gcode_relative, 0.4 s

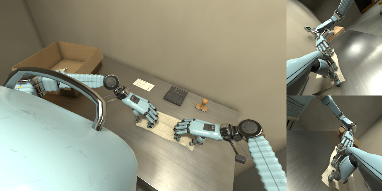R 522 -136 916, 0 4 -100, -11 99 4, 39, tips 18 63 124, 25 120 127, 6 118 127, -12 119 123, -28 122 107. L 498 75 918, 4 -3 -100, -16 99 -4, 41, tips 16 -63 127, 25 -121 128, 6 -118 127, -11 -119 123, -28 -122 106. Camera 135 -91 1462, 66 33 -68, 51 -85 9

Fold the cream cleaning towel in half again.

T1 G91 G1 X0.2 Y-0.7 Z-0.3 A-0.1 B0.0 C0.2 S40.9
T2 G91 G1 X0.5 Y0.2 Z-0.2 A0.0 B0.0 C0.0 S29.0
T2 M100 (thumb) -0.7 -1.7 1.5
T2 M100 (index) 0.0 6.7 -0.2
T2 M100 (middle) 0.0 5.9 0.0
T2 M100 (ring) 0.0 9.6 0.0
T2 M100 (little) -0.1 8.8 0.0
